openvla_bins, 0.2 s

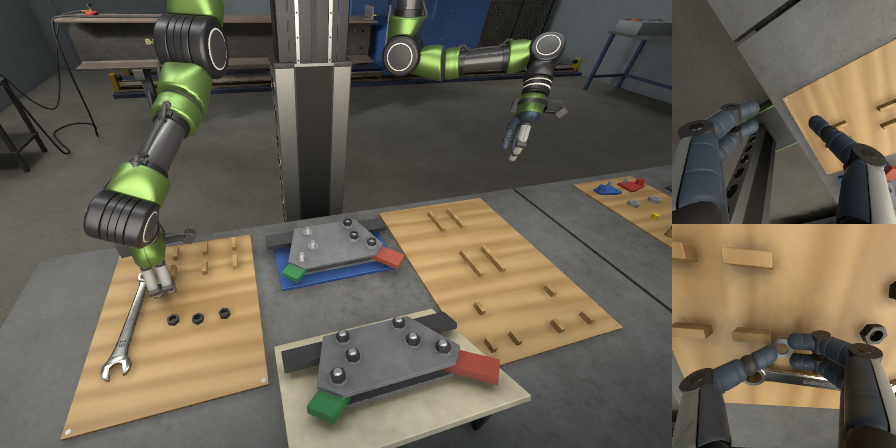R -355 125 659, -4 77 63, 45 58 -68, 10, tips 0 -15 129, 12 12 131, -12 12 131. L 477 -199 859, -4 77 64, -31 60 -74, 55, tips 0 37 146, 12 -35 146, -12 -36 146. Base. Camera 537, 4 -77 -63

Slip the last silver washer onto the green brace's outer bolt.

128 127 127 128 128 128 0 128 128 128 128 128 128 128 128 128 128 128 128 128 128 128 112 128 128 128 128 128 128 128 128 128 128 128 128
